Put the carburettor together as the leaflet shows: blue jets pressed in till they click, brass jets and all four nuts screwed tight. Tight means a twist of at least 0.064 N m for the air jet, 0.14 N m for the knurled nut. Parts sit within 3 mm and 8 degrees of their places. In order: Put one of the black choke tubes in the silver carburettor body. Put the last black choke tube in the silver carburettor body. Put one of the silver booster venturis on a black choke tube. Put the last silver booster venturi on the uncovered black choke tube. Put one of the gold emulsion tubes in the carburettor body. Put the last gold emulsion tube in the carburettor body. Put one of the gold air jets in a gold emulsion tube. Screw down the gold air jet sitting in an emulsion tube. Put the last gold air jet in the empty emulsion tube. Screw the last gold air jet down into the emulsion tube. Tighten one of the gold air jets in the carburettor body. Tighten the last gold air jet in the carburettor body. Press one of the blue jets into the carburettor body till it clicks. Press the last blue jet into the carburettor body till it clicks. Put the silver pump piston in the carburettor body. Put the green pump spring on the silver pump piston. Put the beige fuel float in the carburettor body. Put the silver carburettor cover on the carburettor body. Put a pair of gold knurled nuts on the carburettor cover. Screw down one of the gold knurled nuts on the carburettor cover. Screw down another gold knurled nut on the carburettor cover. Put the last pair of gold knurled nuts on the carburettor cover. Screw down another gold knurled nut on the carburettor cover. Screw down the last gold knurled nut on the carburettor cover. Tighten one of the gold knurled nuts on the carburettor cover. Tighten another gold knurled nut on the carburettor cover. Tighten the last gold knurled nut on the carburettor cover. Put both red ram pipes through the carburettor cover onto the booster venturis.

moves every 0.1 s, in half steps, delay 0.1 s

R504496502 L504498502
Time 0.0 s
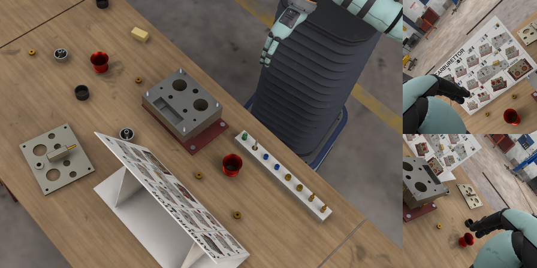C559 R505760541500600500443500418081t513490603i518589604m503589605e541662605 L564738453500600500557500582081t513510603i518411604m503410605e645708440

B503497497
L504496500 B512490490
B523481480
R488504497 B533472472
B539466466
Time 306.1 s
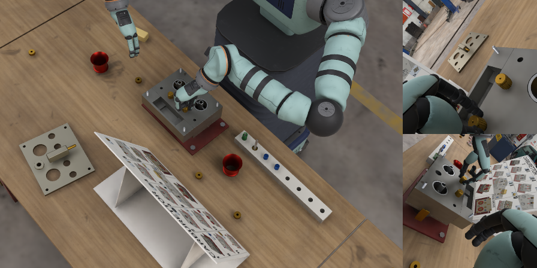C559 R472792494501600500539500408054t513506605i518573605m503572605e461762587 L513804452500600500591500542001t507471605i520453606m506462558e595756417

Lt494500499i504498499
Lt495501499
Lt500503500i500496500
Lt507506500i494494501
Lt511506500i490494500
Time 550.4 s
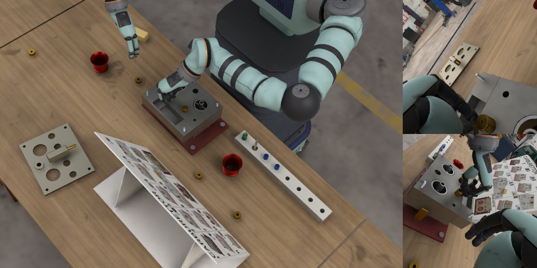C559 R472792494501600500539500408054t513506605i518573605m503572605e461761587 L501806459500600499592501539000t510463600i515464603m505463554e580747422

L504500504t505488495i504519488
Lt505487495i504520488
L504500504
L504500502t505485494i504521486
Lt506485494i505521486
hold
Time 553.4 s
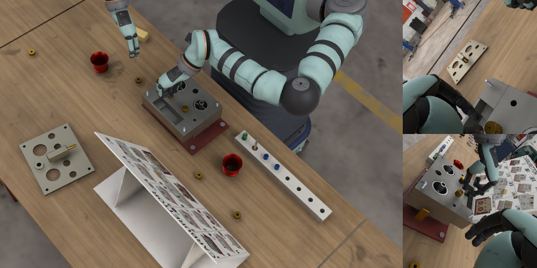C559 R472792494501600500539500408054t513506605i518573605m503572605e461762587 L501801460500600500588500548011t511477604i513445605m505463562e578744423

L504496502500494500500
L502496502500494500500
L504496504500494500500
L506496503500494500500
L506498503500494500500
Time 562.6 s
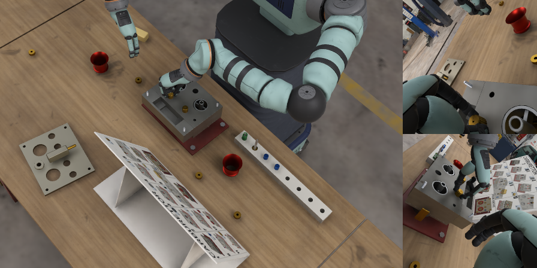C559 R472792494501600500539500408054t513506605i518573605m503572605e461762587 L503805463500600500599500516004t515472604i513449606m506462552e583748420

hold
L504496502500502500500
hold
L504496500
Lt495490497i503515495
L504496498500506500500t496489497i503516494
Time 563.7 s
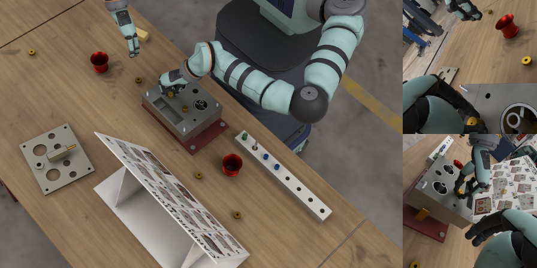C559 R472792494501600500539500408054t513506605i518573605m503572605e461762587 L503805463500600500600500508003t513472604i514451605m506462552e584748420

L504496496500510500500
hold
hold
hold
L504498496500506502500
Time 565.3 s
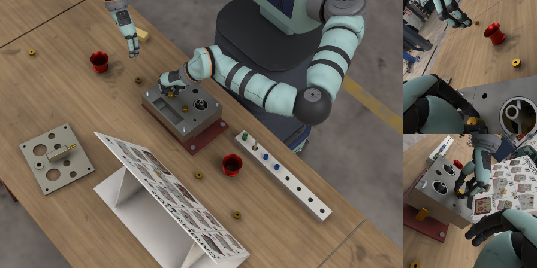C559 R472792494501600500539500408054t513506605i518573605m503572605e461762587 L503805463499600501600501493003t514472604i514451605m506462552e586748419

L502498496500506500500
L502498496500510500500
hold
L504498496498502500500
L504498496498502500500
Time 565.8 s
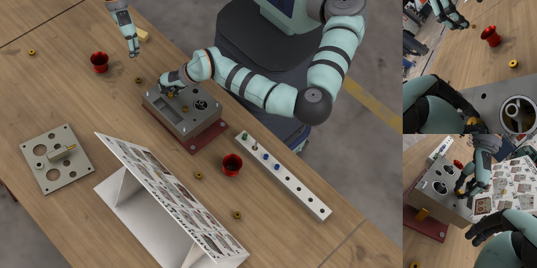C559 R472792494501600500539500408054t513506605i518573605m503572605e461762587 L503805463500600500599500488003t514472604i514451605m506462552e586748419

hold
hold
L504496496500506500500
L504496496500510500500
hold
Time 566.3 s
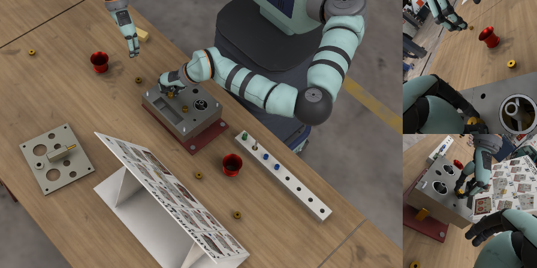C559 R472792494501600500539500408054t513506605i518573605m503572605e461762587 L503805463500600501599500484003t515472604i514451605m506462552e587748419

hold
hold
L504498500
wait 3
Lt496493498i501509497
Lt499499500i500502500
Lt500501500i500499500
Lt500502500i500499500
Li500498500
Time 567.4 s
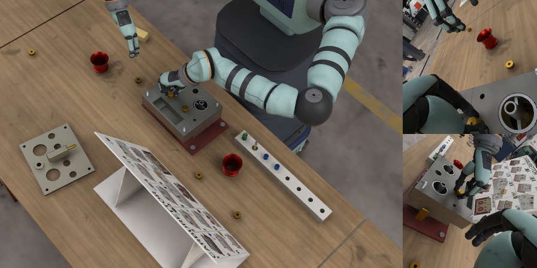C559 R472792494501600500539500408054t513506605i518573605m503572605e461762587 L503805463500600500599500483005t515473604i513449606m506462552e587748419

Lt499503500
Lt499508500i500492500m500501502
Lt499508500i500490499m500500504
Lt498505500i499489499m500501507
Li499494499m500501507
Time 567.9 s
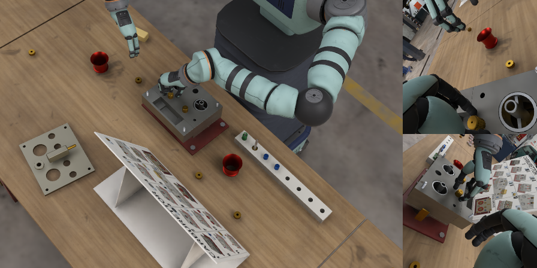C559 R472792494501600500539500408054t513506605i518573605m503572605e461762587 L503805463500600500599500483017t514481605i513440605m506463556e587748419

Li499500500m500501506
L502496502
hold
hold
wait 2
L502490500
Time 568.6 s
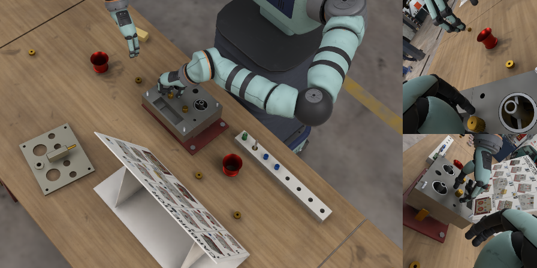C559 R472792494501600500539500408054t513506605i518573605m503572605e461762587 L503805463500600500599500483017t513481605i512440605m506464562e587748419

L504482498500502500500
L504476498
L506476497500500500500
L508484497500492500500
L508490495500486500500
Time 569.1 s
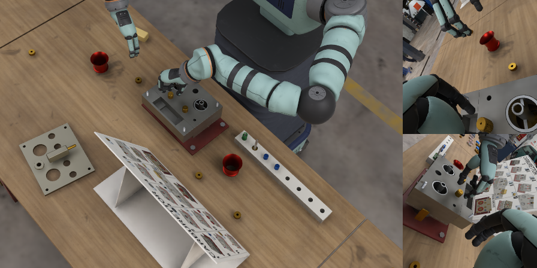C559 R472792494501600500539500408054t513506605i518573605m503572605e461762587 L503801462500600500599500485017t513481605i512440605m506464562e588745419

L509494493500484500500
L511496491500482500500
L511498489500480500500
L511496491500480500500
L511496491498480500500
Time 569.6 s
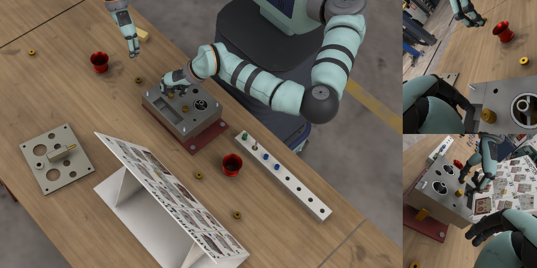C559 R472792494501600500539500408054t513506605i518573605m503572605e461762587 L506800460500600501600500502017t513481605i512440605m506464562e589744418

L511496489498480500500
L511496491500480500500
L511496491500482500500
L511496489500482500500
L511496489500480500500
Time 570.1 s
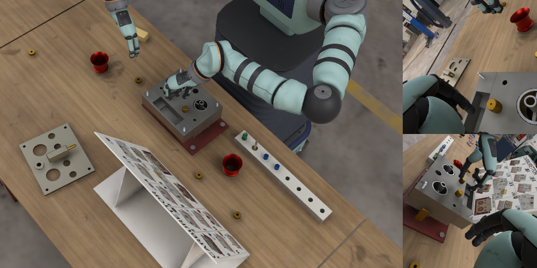C559 R472792494501600500539500408054t513506605i518573605m503572605e461762587 L508800457500600500598500521017t513481605i512440605m506464562e590743418

L511496491500480500500
L511496493498480500500
L511496491498480500500
L511496491500482500500
L513498491500482500500
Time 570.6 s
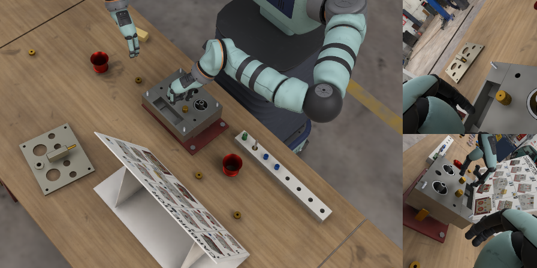C559 R472792494501600500539500408054t513506605i518573605m503572605e461762587 L510800454499600500592501539017t513481605i512440605m506464562e590742418

L513498491500480500500
L511498489500480500500
L509500491500482500500
L508500495498486500500
L506500497498490500500
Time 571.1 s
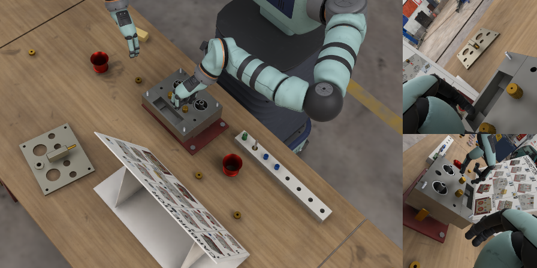C559 R472792494501600500539500408054t513506605i518573605m503572605e461762587 L512800451499600499584501554017t513481605i512440605m506464562e590741418

L506506497500494500500
L506512497
L504516500500498500500
L504514502
L502510502
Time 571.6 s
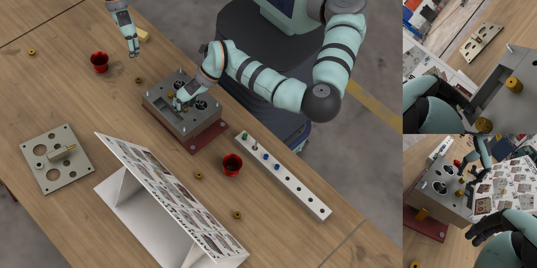C559 R472792494501600500539500408054t513506605i518573605m503572605e461762587 L513804451500600499582501557017t513481605i512440605m506464562e590743418

L500506502
hold
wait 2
L504498502t500495500i500504500
hold
Lt500495500i500504500
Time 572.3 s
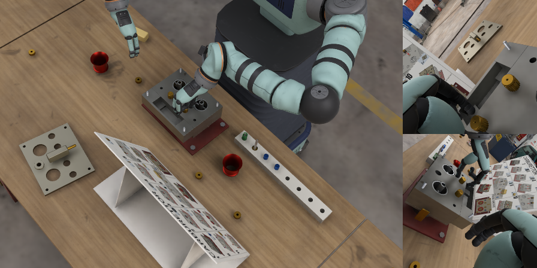C559 R472792494501600500539500408054t513506605i518573605m503572605e461762587 L513805451500600499582501557014t513479605i512441605m506464562e589744418

L502498502t500495500i500504500
Lt500496500i500504500
Lt500496500i501504500
Lt500501500i501504500
Li500504500
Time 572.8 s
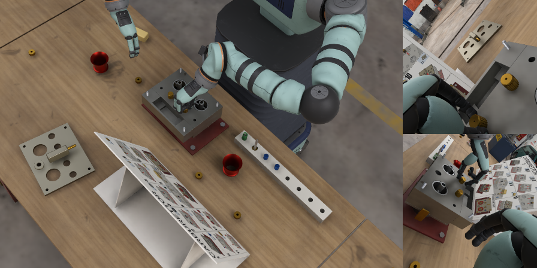C559 R472792494501600500539500408054t513506605i518573605m503572605e461762587 L513805451500600499582501557007t513474605i513447605m506464562e589744418

Li500504500
Lt500496499i500501499
Lt501491498i501505498m500500499
Lt501486496i501510496m500500497
Lt502486496i502512496
Lm500500497
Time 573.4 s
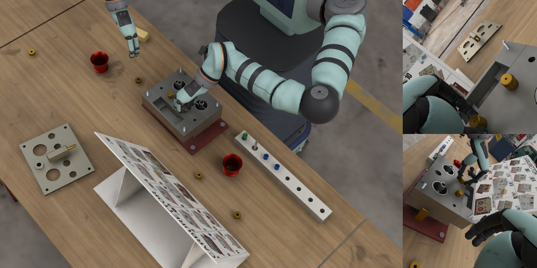C559 R472792494501600500539500408054t513506605i518573605m503572605e461762587 L513805451500600499582501557004t512473604i513450605m506463559e589744418

Lm500500497
hold
L502496500m500500497
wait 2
L502496500500508500500i501510497m500500498
L502494500500514500500
L502494500500510500500
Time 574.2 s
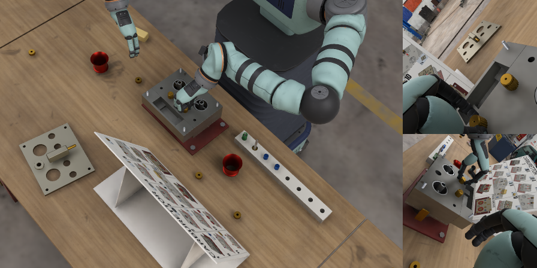C559 R472792494501600500539500408054t513506605i518573605m503572605e461762587 L513805451500600499585501553004t512473604i513450605m506463555e590744418

L502496500i502510496m500499499
hold
hold
L502496502500508502500
L502496502500514502500
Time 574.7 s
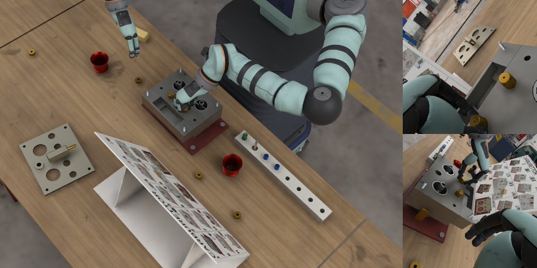C559 R472792494501600500539500408054t513506605i518573605m503572605e461762587 L513805451499600499587501549004t513473604i514450605m506462553e591745417

L502496502500510500500
hold
hold
L502496500500508500500
L502494500500516500500
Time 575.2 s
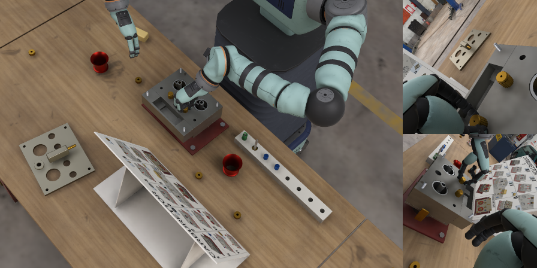C559 R472792494501600500539500408054t513506605i518573605m503572605e461762587 L513805451499600500590501543004t514473604i514450605m506462553e593745417

hold
hold
hold
L500496502500508500500
L500496502500516500500
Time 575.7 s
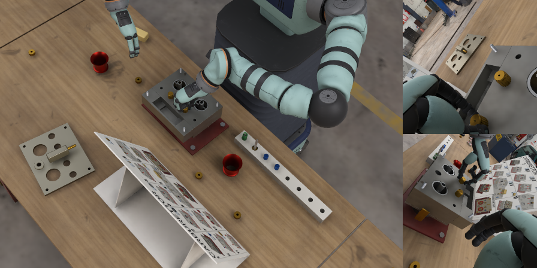C559 R472792494501600500539500408054t513506605i518573605m503572605e461762587 L513805451500600500593500536004t514473605i514450605m506462553e594745416

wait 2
Lt498487496m500500499
hold
L502496502500502500500
L502496500500508500500
L500496500500514500500
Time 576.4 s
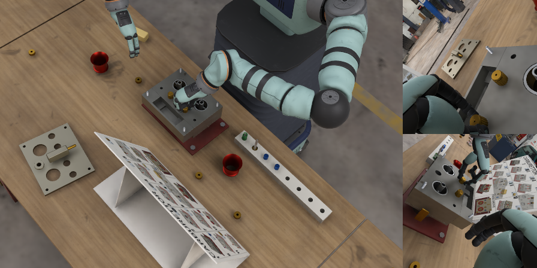C559 R472792494501600500539500408054t513506605i518573605m503572605e461762587 L513805451500600500595500531004t514473604i513450605m506462552e596745416

L500496502500510502500
hold
hold
L502496502500508500500
L502496502500516500500
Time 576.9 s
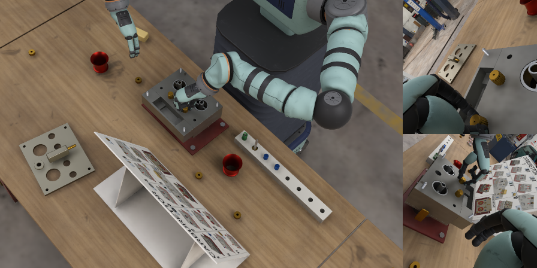C559 R472792494501600500539500408054t513506605i518573605m503572605e461762587 L513805451499600500597501525004t514473605i513450605m506462552e597745416

hold
hold
hold
L500496502500508500500
L500496502498516500500t497488496e502492500
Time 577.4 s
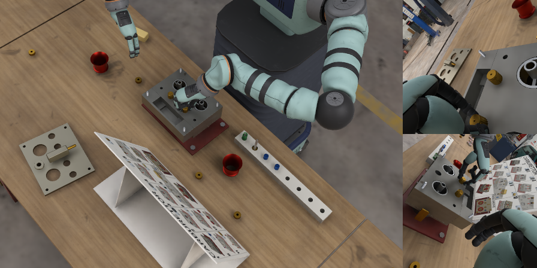C559 R472792494501600500539500408054t513506605i518573605m503572605e461762587 L513805451499600500598501518004t515473605i513450605m506462552e598745416

hold
L502496502500504500500
hold
hold
hold
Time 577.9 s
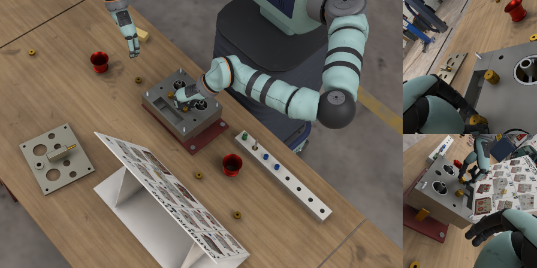C559 R472792494501600500539500408054t513506605i518573605m503572605e461762587 L513805451499600499599501512004t515473605i513450605m506462552e598744415

Lt495488496
L502496502500504500500
L502498502500512500500
L502498502500514500500
hold
hold
